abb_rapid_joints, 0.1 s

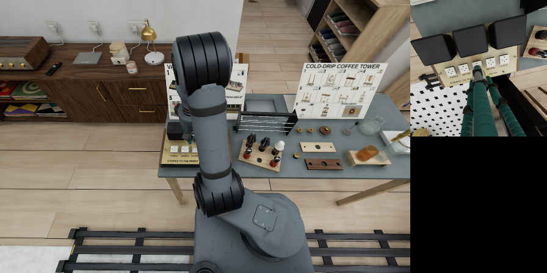R joints -63 47 24 126 -9 35 -24, 418 218 158, 0 0 -100, 51 -86 0, 34. Torso joints 770. Base. Camera 9 170 830, 53 0 -85, 1 -100 0
MoveAbsJ [-62.8,47.4,23.6,126.0,-9.1,35.1,-24.0], vmax, fine, tool0;
g_MoveTo 33.9;
Set_torso [770.1];
Set_base [0.0,0.0,0.0];

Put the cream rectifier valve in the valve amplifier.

MoveAbsJ [-63.0,47.8,25.5,126.8,-8.3,31.9,-23.7], vmax, fine, tool0;
g_MoveTo 28.5;
Set_base [0.0,-0.2,0.0];
